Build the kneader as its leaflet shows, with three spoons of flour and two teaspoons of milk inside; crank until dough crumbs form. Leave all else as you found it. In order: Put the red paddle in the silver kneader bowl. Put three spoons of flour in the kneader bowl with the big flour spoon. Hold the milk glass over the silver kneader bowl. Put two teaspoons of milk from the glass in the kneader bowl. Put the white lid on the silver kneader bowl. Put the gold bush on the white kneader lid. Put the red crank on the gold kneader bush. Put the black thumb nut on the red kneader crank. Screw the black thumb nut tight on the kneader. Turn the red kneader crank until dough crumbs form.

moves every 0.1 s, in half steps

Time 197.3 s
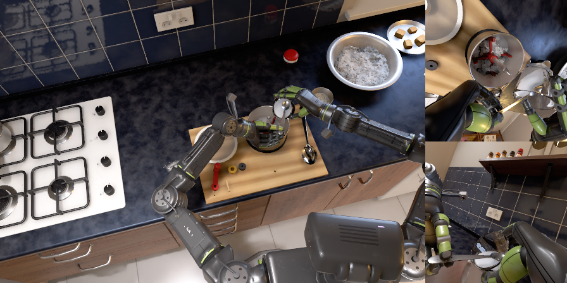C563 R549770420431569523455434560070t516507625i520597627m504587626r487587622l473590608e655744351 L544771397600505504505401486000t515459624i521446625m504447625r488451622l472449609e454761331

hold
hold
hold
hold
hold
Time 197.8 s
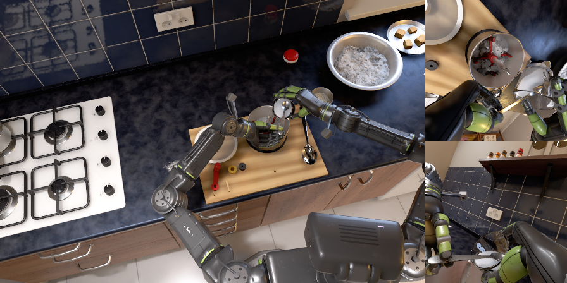C563 R549770420431569523455434560070t516507625i520597627m504587626r487587622l473590608e655744351 L544771397600505504505401486000t515459624i521446625m504447625r488451622l472449609e454761331

hold
L497496490
L496494481499500498500
L495492476
Rt499526497i501494501r500501500 L495494476497500500500
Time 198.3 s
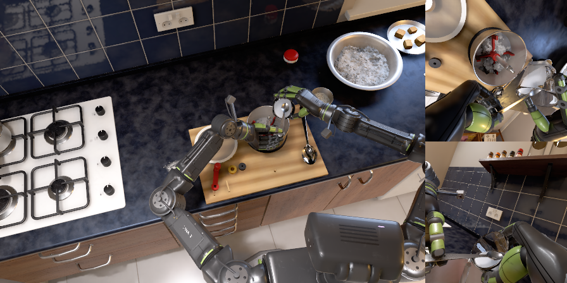C563 R549770420431569523455434560070t516507625i520597627m504587626r487587622l473590608e655744351 L543770394600504504505401487000t515459624i521446625m504447625r488451622l472449609e452761329

L494494475
L493494473499500498500
Rt501528497m500488498r500499500 L493494470
L494496467
L493496466498500501500
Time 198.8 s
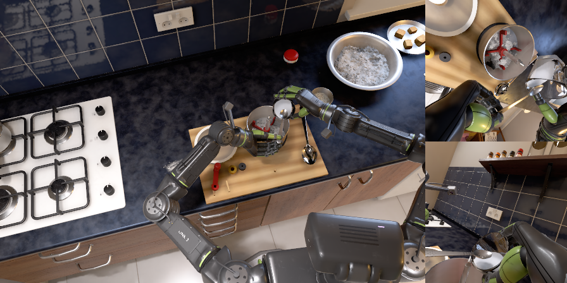C563 R549770420431569523455434560070t514506625i521596627m504586626r487587622l473590608e655744351 L542769387600504504504401488000t515459624i521446625m504447625r488451622l472449609e448761324

L493496466
Rt503529497i500496501r500501500 L492498469
L490502473499502498500
L489510481
L487518489
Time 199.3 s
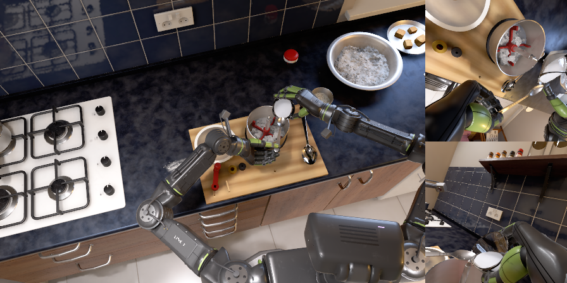C563 R549770420431569523455434560070t515507625i521597627m504587626r487587622l473590608e655744351 L539770380600504504504401490000t515459624i521446625m504447625r488451622l472449609e443762319

L487524495
L486528498
L484528499
L487526499
L492514499
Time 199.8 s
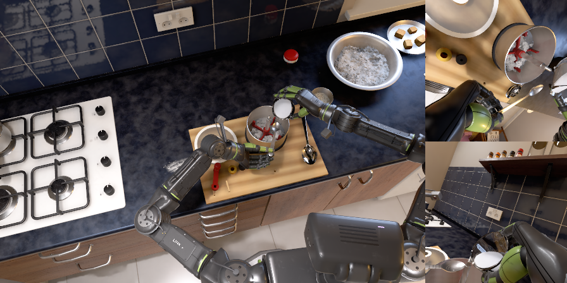C563 R549770420431569523455434560070t515507625i521597627m504587626r487588622l473590608e655744351 L535778380600504504504401490000t515459624i521446625m504447625r488451622l472449609e442765316

hold
hold
hold
L502496499501500519500
L502494499501502536500
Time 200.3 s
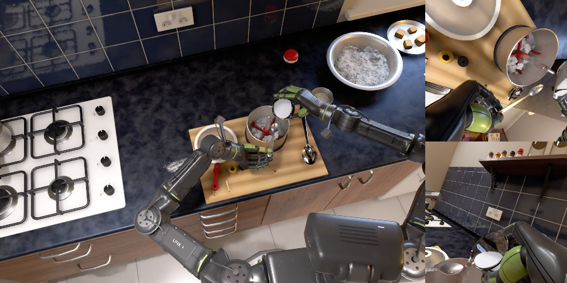C563 R549770420431569523455434560070t515507625i521597627m504587626r487588622l473590608e655744351 L534779380600509504510401489000t515459624i521446625m504447625r488451622l472449609e442764317

L503492500502502540500t502485495
L503492500502502540500
L503492500502502540500
L503492498502502540500
L506492498503502542500e534448540
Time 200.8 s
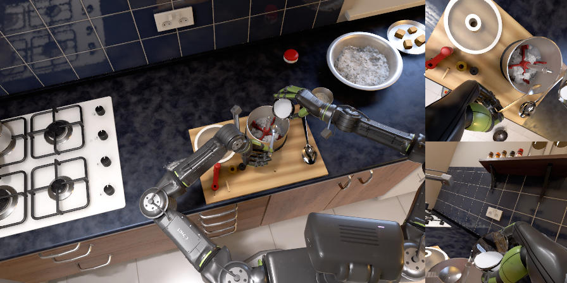C563 R549770420431569523455434560070t515507625i521597627m504587626r487588622l473590608e655744351 L534779381589546503546412487000t515459624i521446625m504447625r488451622l472449609e448752327

L506492498504504544500
L504490499503504545500
L506490501504504546500
L507490500504506546500
L509490499502506548500
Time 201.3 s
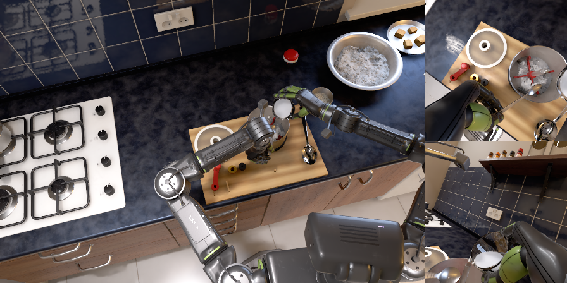C563 R549770420431569523455434560070t515507625i521597627m504587626r487588622l473590608e655744351 L535778381562579502577440481000t515459624i521446625m504447625r488451622l472449609e461738337

L510492497503506549500e568434530
L510492497505506548500e568420520
L508492497505506548500e577420514
L507494495503506545500e577440511
L503496498503504528500
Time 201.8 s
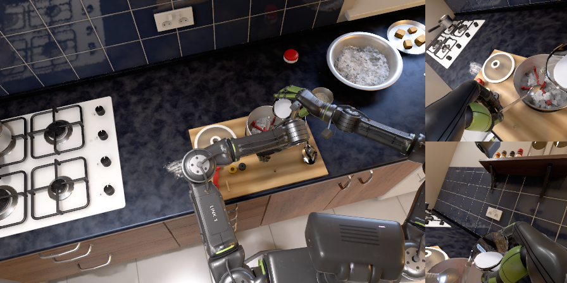C563 R550770420431569523455434560070t515507625i521597627m504587626r487588622l473590608e655744351 L536777381521598503595481474000t515459624i521446625m504447625r488451622l472449609e481720342

hold
L496498498
Lt500485494i499510496
hold
L499498496500500497500
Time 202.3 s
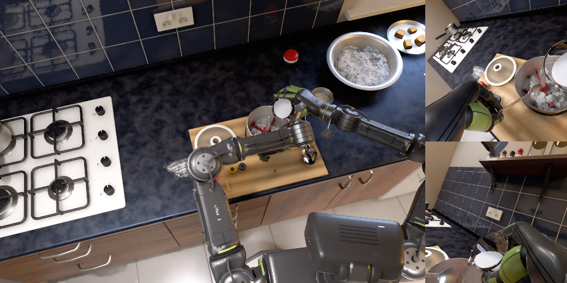C563 R549770420431569523455434560070t515507625i521597627m504587626r487588622l473590608e655744351 L536777381517598504595484473000t515459624i521446625m504447625r488451622l472449609e483719342

L498494494499498478500
L494492495498494460500
L491492494498494450500
L493492493499494447500
L495492493500494448500
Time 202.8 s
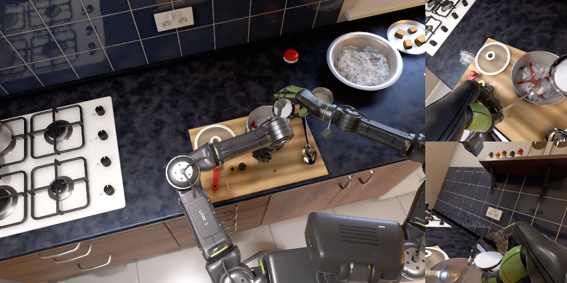C563 R549770420431569523455434560070t515507625i521597627m504587626r487588622l473590608e655744351 L536775380550586503585452478000t515459624i521446625m504447625r488451622l472449609e466725338

L497494492498494450500
L498494494498496450500e437542464
L500494493497496448500
L501494494496498449500
L503492498496498449500
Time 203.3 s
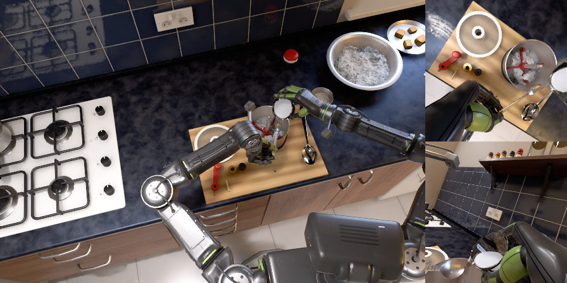C563 R549770420431569523455434560070t515507625i521597627m504587626r487588622l473590608e655744351 L537773379585553504553417483000t515459624i521446625m504447625r488451622l472449609e450738328

L507492500496498449500
L509494499496498449500
L508492497496498449500
L508492497495500452500
L503494498496500471500
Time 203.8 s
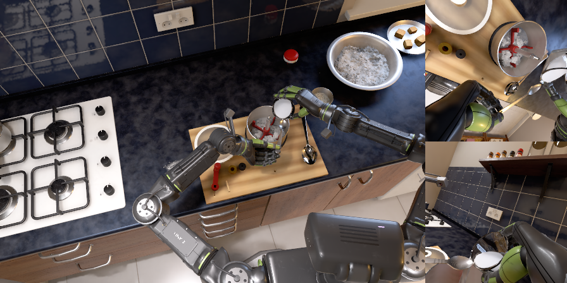C563 R549770420431569523455434560070t515507625i521597627m504587626r487588622l473590608e655744351 L540770379600509503509401489000t515459624i521446625m504447625r488451622l472449609e442753320

hold
hold
hold
hold
hold
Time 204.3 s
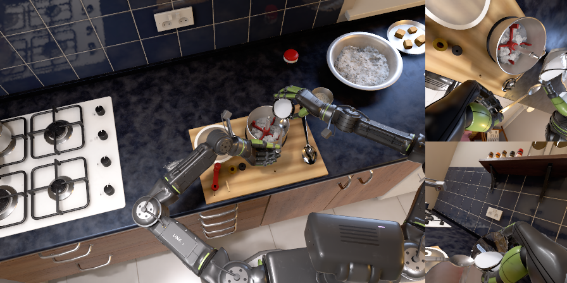C563 R549770420431569523455434560070t515507625i521597627m504587626r487588622l473590608e655744351 L540769379600505504505401490000t515459624i521446625m504447625r488451622l472449609e442754320

hold
hold
hold
hold
hold
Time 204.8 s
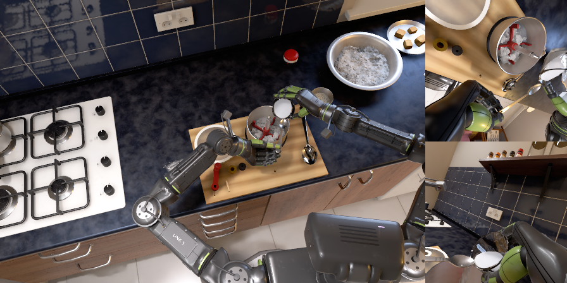C563 R549770420431569523455434560070t515507625i521597627m504587626r487588622l473590608e655744351 L540769379600505504505401490000t515459624i521446625m504447625r488451622l472449609e442754320

R500496497498500501500 L501494494504498502500
R502498496496500501500 L503492490505498504500
R502498496496500501500 L503492490506496505500
R500498497496500501500 L501492492505496507500
hold
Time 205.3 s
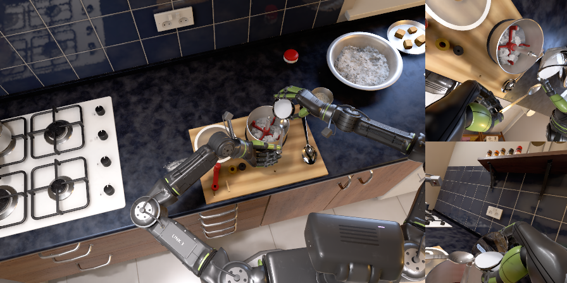C563 R549770420430569520455436562070t515507625i521597627m504587626r487588622l473590608e654742351 L540768378599508506509401486000t515459624i521446625m504447625r488451622l472449609e441752319

R500496497 L500496497501500502500
hold
Lt499485494m501505497
hold
hold
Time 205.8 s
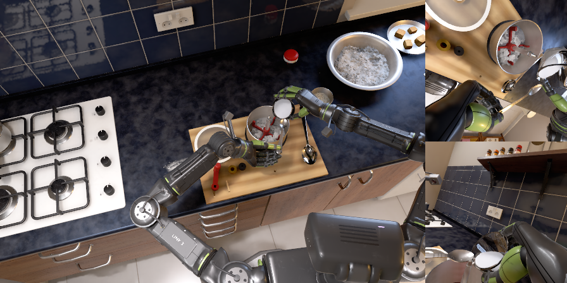C563 R549770420430569520455436563070t515507625i521597627m504587626r487588622l473590608e654742351 L540768378599509506510401486000t515458624i521446625m505447625r488451622l472449609e441752319

hold
hold
hold
hold
hold
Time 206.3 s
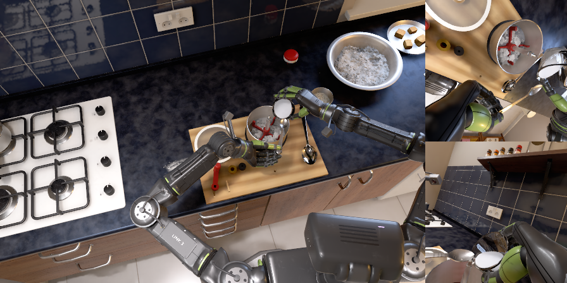C563 R549770420430569520455436563070t515507625i521597627m504587626r487588622l473590608e654742351 L540768378599509506510401486000t515458624i521446625m505447625r488451622l472449609e441752319

L502498513498500501500
L503498528496500501500
L504496534494500502500
L506494533494500502500e521490526
L506494533496500501500
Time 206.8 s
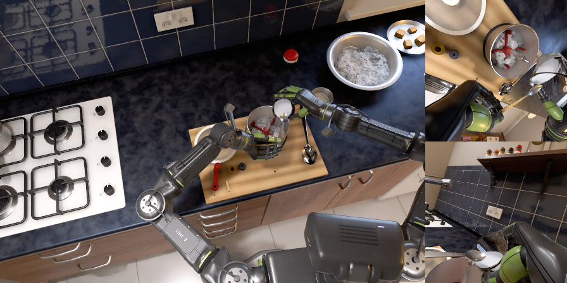C563 R549770420430569520455436563070t515507625i521597627m504587626r487588622l473590608e654742351 L541768385599510506511401490000t515458624i521446625m505447625r488451622l472449609e445751324

L505496531494500502500
L504496529491500501500
L504496527491500501500
L505498524491498501500
L505498524490498503500
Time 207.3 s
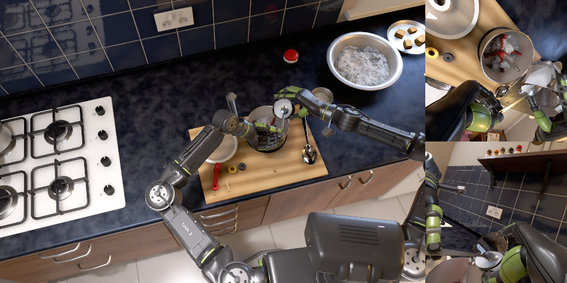C563 R549770420430569520455436563070t515507625i521597627m504587626r487588622l473590608e654742351 L543768394599512505512401498000t515458624i521446625m505447625r488451622l472449609e452750331

L505498521485500503500
L504498517483500504500
L504498512481500504500
L503498508481500504500
L502500503488500504500
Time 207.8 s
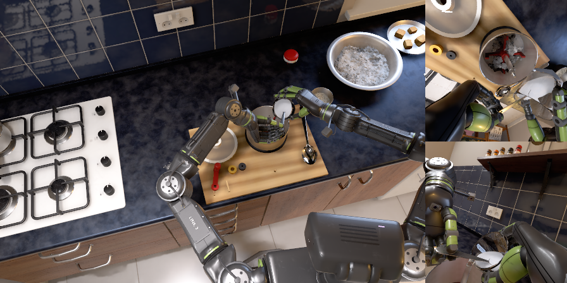C563 R549770420430569520455436563070t515507625i521597627m504587626r487588622l473590608e654742351 L544768399599517502516402514000t515458624i521446625m505447625r488451622l472449609e460748337

L500498500496500501500
hold
L499498496t500485494m500505498
hold
hold
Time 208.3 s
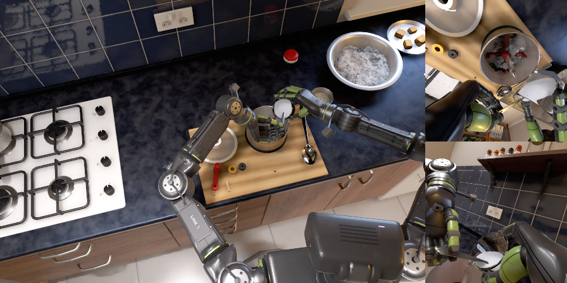C563 R549770420430569520455436563070t515507625i521597627m504587626r487588622l473590608e654742351 L544768399599517502517403517000t515458624i521446625m505446625r488451622l472449609e461747337

hold
hold
hold
hold
hold
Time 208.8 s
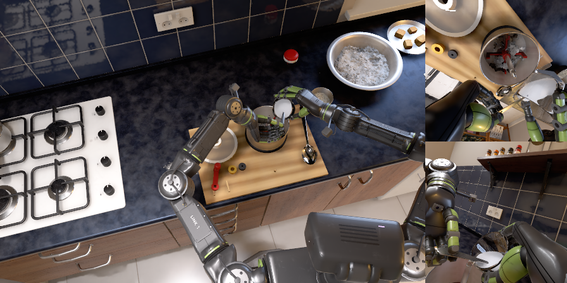C563 R549770420430569520455436563070t515507625i521597627m504587626r487588622l473590608e654742351 L544768399599517502517403516000t515458624i521446625m505446625r488451622l472449609e461747337

hold
hold
hold
hold
hold
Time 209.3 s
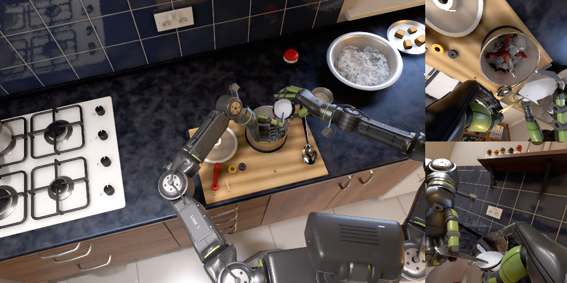C563 R549770420430569520455436563070t515507625i521597627m504587626r487588622l473590608e654742351 L544768399599517502517403516000t515458624i521446625m505446625r488451622l472449609e461747337

hold
hold
hold
hold
hold
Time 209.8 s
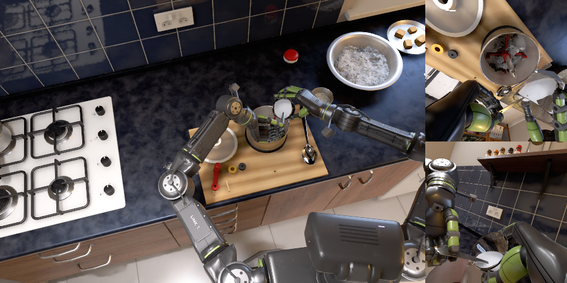C563 R549770420430569520455436563070t515507625i521597627m504587626r487588622l473590608e654742351 L544768399599517502517403516000t515458624i521446625m505446625r488451622l472449609e461747337

hold
hold
hold
hold
Lt501485494
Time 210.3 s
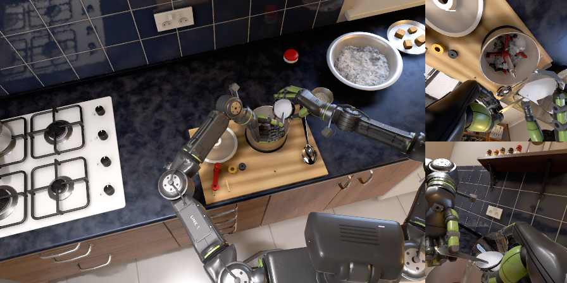C563 R549770420430569520455436563070t515507625i521597627m504587626r487588622l473590608e654742351 L544768399599517502517403516000t515458624i521446625m505446625r488451622l472449609e461747337

hold
hold
hold
hold
hold
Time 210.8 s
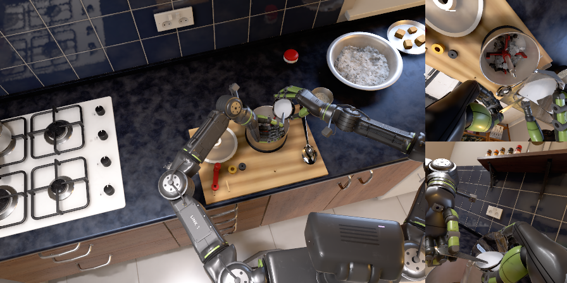C563 R549770420430569520455436563070t515507625i521597627m504587626r487588622l473590608e654742351 L544768399599517502517403516000t515458624i521446625m505446625r488451622l472449609e461747337

hold
hold
hold
hold
hold
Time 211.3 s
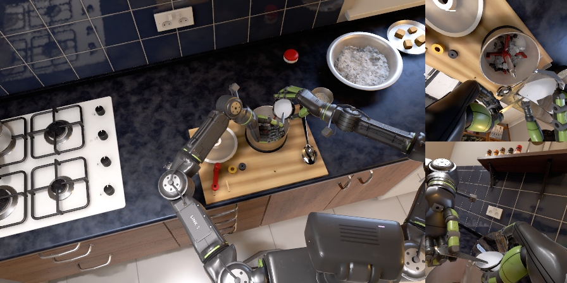C563 R549770420430569520455436563070t515507625i521597627m504587626r487588622l473590608e654742351 L544768399599517502517403516000t515458624i521446625m505446625r488451622l472449609e461747337

hold
hold
hold
hold
hold
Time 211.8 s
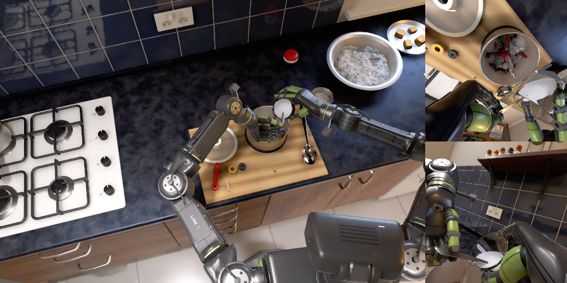C563 R549770420430569520455436563070t515507625i521597627m504587626r487588622l473590608e654742351 L544768399599517502517403516000t515458624i521446625m505446625r488451622l472449609e461747337

hold
hold
hold
hold
hold
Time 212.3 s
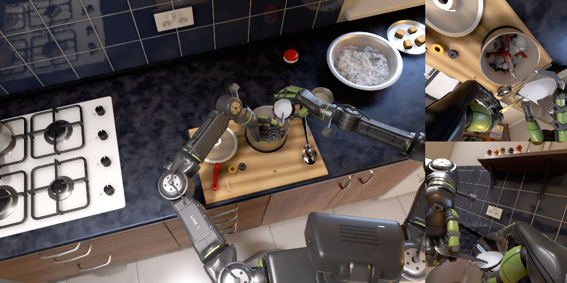C563 R549770420430569520455436563070t515507625i521597627m504587626r487588622l473590608e654742351 L544768399599517502517403516000t515458624i521446625m505446625r488451622l472449609e461747337

hold
hold
hold
hold
hold
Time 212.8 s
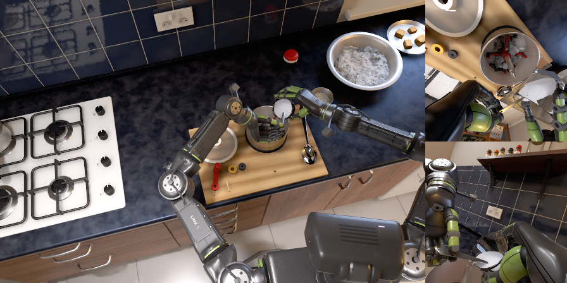C563 R549770420430569520455436563070t515507625i521597627m504587626r487588622l473590608e654742351 L544768399599517502517403516000t515458624i521446625m505446625r488451622l472449609e461747337

hold
Rt500527497i499495501r500499500
L500500497504500499500
L498502497510500497500
L497504495515498497500
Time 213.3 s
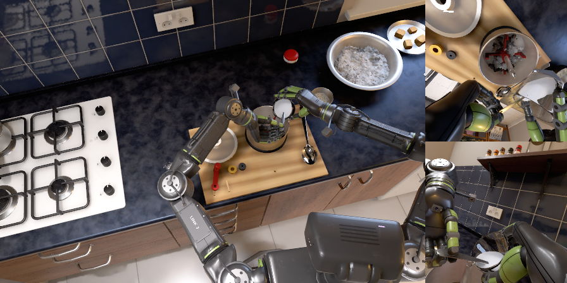C563 R550770420430569520455436563070t515507625i520597627m504587626r487587622l473590608e654742351 L544768399599516503516402513000t515458624i521446625m505446625r488451622l472449609e460748337

L497504495515498497500
L498504497515500497500
L498504497515500497500
L499504496515500497500
L499504496513500498500
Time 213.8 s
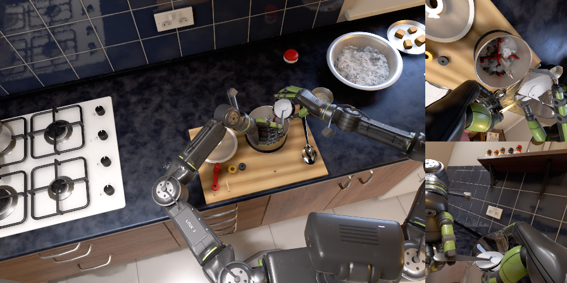C563 R549770420430569520455436563070t515507625i520597627m504587626r487587622l473590608e654742351 L544770398599512505512401499000t515458624i521446625m505446625r488451622l472449609e456751333

L499504496512500499500
L499502496509500499500
L499502496509500499500e494500495
L500502497509500499500
L500500497509500499500
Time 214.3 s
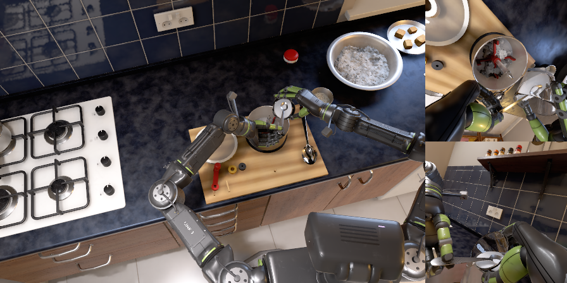C563 R549770420430569520455436563070t515507625i520597627m504587626r487587622l473590608e654742351 L543771398599510506511401490000t515458624i521446625m505446625r488451622l472449609e453752331

L500500497508500497500
L499498496506500498500
L499498496507500500500
L499498496507500500500
L499496496504500499500
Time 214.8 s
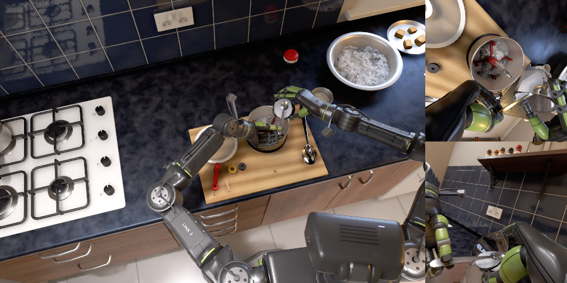C563 R549770420430569520455436563070t515507625i520597627m504587626r487587622l473590608e654742351 L543772398599509507510402483000t515458624i521446625m505446625r488451622l472449609e452754330

L499494496503500498500
L498492494
L499492491503500500500
L499490488
L498492484
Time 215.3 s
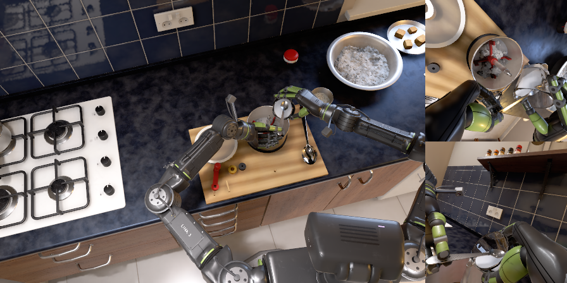C563 R549770420430569520455436563070t515507625i520597627m504587626r487587622l473590608e654742351 L543770396599508507509402481000t515458624i521446625m505446625r488451622l472449609e450753329

L496494478
L495496476
L495496476
L494496475
L495496472
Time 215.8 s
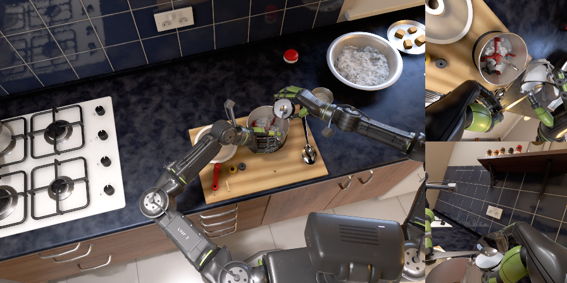C563 R549770420430569520455436563070t515507625i520597627m504587626r487587622l473590608e654742351 L542769391599508507509402481000t515458624i521446625m505446625r488451622l472449609e447753325

L495496472
L493496470
L495496469499500498500
L494496467497500500500
L492498469
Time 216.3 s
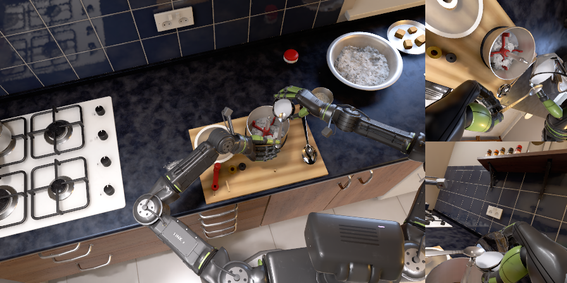C563 R549770420430569520455436563070t515507625i520597627m504587626r487587622l473590608e654742351 L540769383599508507509402482000t515458624i521446625m505446625r488451622l472449609e442753320

L493500473
L492506479
L489514488
L489520495
L487524499
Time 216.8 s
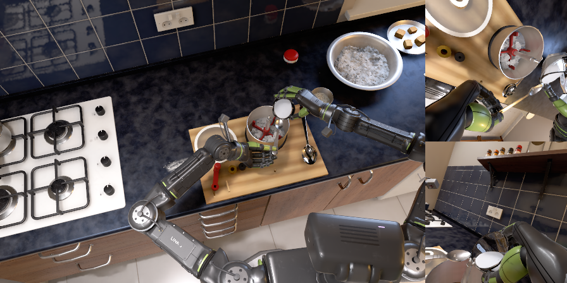C563 R549770420430569520455436563070t515507625i520597627m504587626r487587622l473590608e654742351 L537772379599508507509402482000t515458624i521446625m505446625r488451622l472449609e439754316

L488526501
L488524501
L490518500t502485494e497500495
Le500498500
Ri501495501r500501500
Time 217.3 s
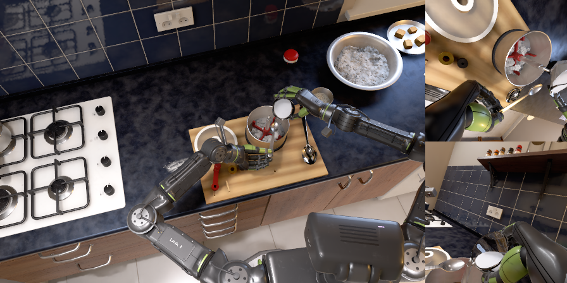C563 R549770420430569520455436563070t515507625i520597627m504587626r487587622l473590608e654742351 L534778380599508507509402482000t516458624i521446625m505446625r488451622l472449609e438756314

hold
hold
hold
Rr500499500
hold
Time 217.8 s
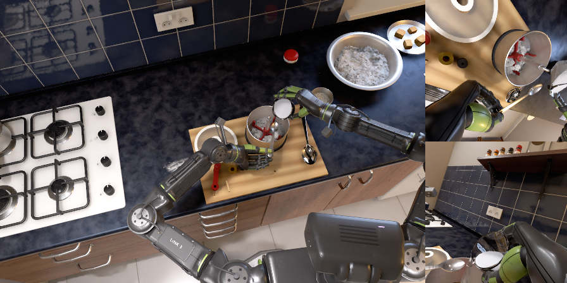C563 R549770420430569520455436563069t515508625i521596627m504588626r487588622l473590608e654742351 L534778380599508507509402483000t516458624i521446625m505446625r488451622l472449609e438756314

hold
hold
hold
hold
R500494497498500501500
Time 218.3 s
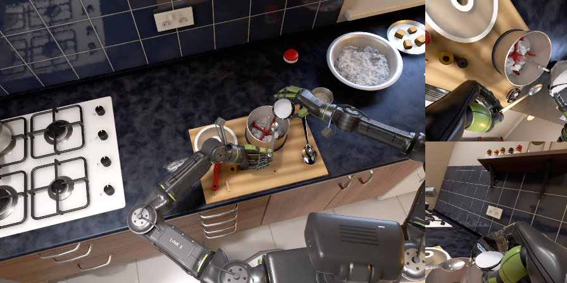C563 R549770420430569520455436563069t515508625i521596627m504588626r487587622l473590608e654742351 L534778380599508507509402483000t516458624i521446625m505446625r488451622l472449609e438756314

R500492497497500500500
R499488496497500500500
R498484494497500500500 L502498499
R497482492497500500500 L507500507499498498500
R495476493498500501500 L512504513
